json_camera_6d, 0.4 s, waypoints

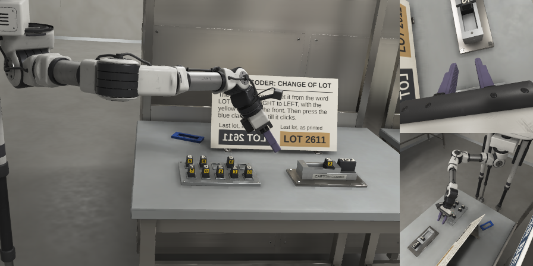R 211 33 1339, 53 77 34, 10 35 -93, 34. Base. Camera 571, 7 -94 -34
{"arm": {"position": [0.211, 0.033, 1.339], "rotation": [0.841, -0.531, -0.106, 0.101, 0.345, -0.933], "gripper": 0.034}, "base": [0.000, 0.000, 0.000]}

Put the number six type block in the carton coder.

{"arm": {"position": [0.090, 0.036, 1.347], "rotation": [0.842, -0.527, -0.112, 0.092, 0.346, -0.934], "gripper": 0.034}, "base": [0.000, 0.000, 0.000]}
